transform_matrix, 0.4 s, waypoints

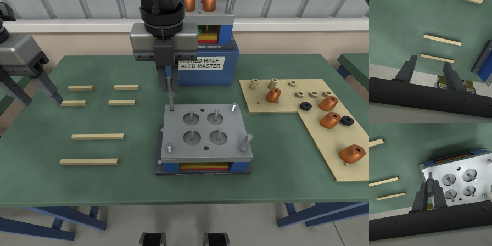R 415 34 174, 0 0 -100, 1 -100 0, 13. L 370 299 173, 0 -1 -100, 0 -100 1, 56. Base. Head 0 52. Camera 115 0 420, 62 0 -79, 0 -100 0
right matrix: 1.000 0.014 0.000 0.415 0.014 -1.000 -0.003 0.034 0.000 0.003 -1.000 0.174; gripper: 0.013
left matrix: 1.000 -0.001 0.001 0.370 -0.001 -1.000 -0.005 0.299 0.001 0.005 -1.000 0.173; gripper: 0.056
base: 0.000 0.000 0.000
head: 0.001 0.907

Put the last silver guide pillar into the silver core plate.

right matrix: 1.000 0.014 0.001 0.415 0.014 -1.000 -0.002 0.034 0.001 0.002 -1.000 0.158; gripper: 0.000
left matrix: 1.000 -0.001 0.001 0.370 -0.001 -1.000 -0.005 0.299 0.001 0.005 -1.000 0.174
head: 0.000 0.906
